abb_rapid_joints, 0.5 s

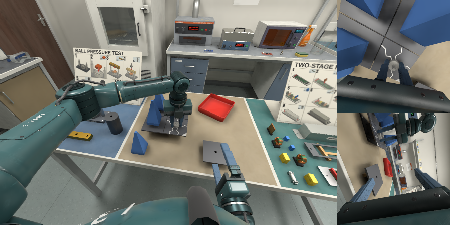R joints 0 43 -64 134 -68 -62 -5, 363 -106 109, 98 17 -4, 4 0 100, 110. L joints 78 16 -86 74 79 -88 73, 527 59 71, 0 1 -100, 27 -96 -1, 27. Torso joints 400. Base. Camera 111 15 515, 73 14 -67, 18 -98 0
T_ROB_R: MoveAbsJ [0.2,42.8,-64.4,133.9,-68.1,-62.1,-5.5], vmax, fine, tool0;
T_ROB_R: g_MoveTo 110.0;
T_ROB_L: MoveAbsJ [78.2,16.5,-85.7,73.7,78.5,-87.9,72.6], vmax, fine, tool0;
T_ROB_L: g_MoveTo 26.7;
Set_torso [400.4];
Set_base [0.0,0.0,0.0];

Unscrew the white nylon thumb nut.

T_ROB_L: MoveAbsJ [78.1,16.4,-85.5,73.3,78.4,-88.0,74.5], vmax, fine, tool0;
T_ROB_L: g_MoveTo 0.1;
